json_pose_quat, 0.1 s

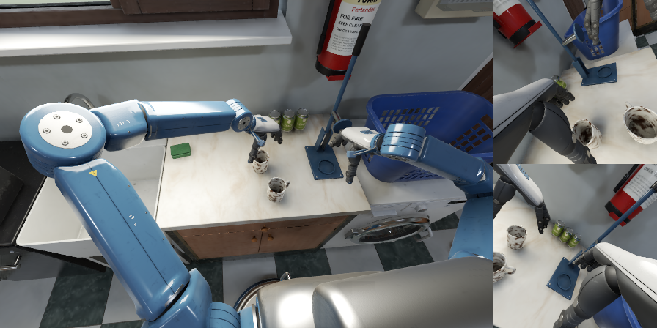R 564 -213 1125, 0 0 -100, 100 0 0, 136, tips 21 -15 175, 30 148 177, 6 149 178, -18 150 173, -40 147 146. L 691 52 1059, -3 -1 -100, -59 81 1, 136, tips 21 16 175, 30 -149 177, 6 -149 178, -18 -150 173, -40 -147 146. Camera 122 185 1791, 56 -5 -82, -9 -100 0
{"right": {"position": [0.564, -0.213, 1.125], "rotation": [0.001, -0.707, -0.707, 0.001], "gripper": 0.136, "thumb": [0.021, -0.015, 0.175], "index": [0.030, 0.148, 0.177], "middle": [0.006, 0.149, 0.178], "ring": [-0.018, 0.150, 0.173], "little": [-0.040, 0.147, 0.146]}, "left": {"position": [0.691, 0.052, 1.059], "rotation": [0.018, 0.309, -0.951, 0.001], "gripper": 0.136, "thumb": [0.021, 0.016, 0.175], "index": [0.030, -0.149, 0.177], "middle": [0.006, -0.149, 0.178], "ring": [-0.018, -0.150, 0.173], "little": [-0.040, -0.147, 0.146]}}

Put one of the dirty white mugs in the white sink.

{"right": {"rotation": [0.000, -0.707, -0.707, 0.001]}, "left": {"position": [0.701, 0.060, 1.061], "rotation": [0.005, 0.313, -0.950, 0.000]}}
